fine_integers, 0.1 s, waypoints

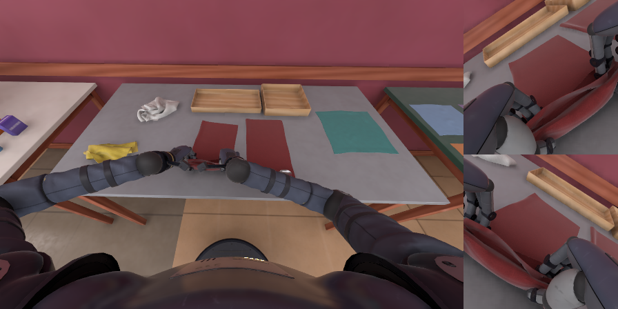R 466 41 22, 10 20 -97, 99 5 11, 9, tips 15 32 126, 21 54 127, 4 57 126, -12 62 121, -28 59 110. L 477 167 21, 6 -21 -98, -97 22 -11, 18, tips 16 -26 124, 21 -58 125, 4 -60 126, -13 -57 122, -28 -56 109. Base. Head 0 54. Camera 122 0 585, 58 0 -81, 0 -100 0
46638,4070,2193,-20899,-22321,-3305,894,1520,3198,12603,2112,5439,12654,389,5746,12592,-1247,6185,12116,-2804,5887,10972,47723,16703,2093,18845,-23900,3160,1802,1585,-2587,12447,2067,-5795,12460,421,-5983,12578,-1263,-5656,12153,-2790,-5585,10892,0,0,0,-6,9495

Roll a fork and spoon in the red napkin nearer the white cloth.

46539,4037,1868,-20914,-22344,-3264,0,1512,4115,12308,2075,4976,12487,386,5408,12551,-1245,6189,12113,-2796,5075,10869,47716,16780,1852,18866,-23901,3286,614,1576,-3439,12265,2035,-5512,12382,451,-5612,12477,-1249,-5528,12109,-2780,-5474,10889,-2,1,12,-10,9492
